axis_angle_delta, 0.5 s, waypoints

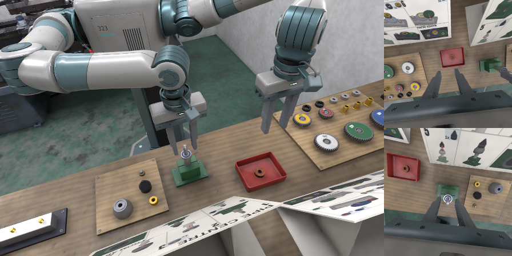R 523 232 145, 0 0 -100, 33 -94 0, 45. L 499 479 196, 0 0 -100, 31 -95 0, 43. Base. Camera 917 305 644, -68 -8 -73, -2 100 -8

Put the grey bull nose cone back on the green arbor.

right position: 4.6 -6.6 3.7; rotation: -0.88 0.46 0.07 0.1; gripper: 7.8
left position: 0.0 0.0 0.0; rotation: 0.65 -0.74 0.14 0.1
base: 0.0 0.0 0.0
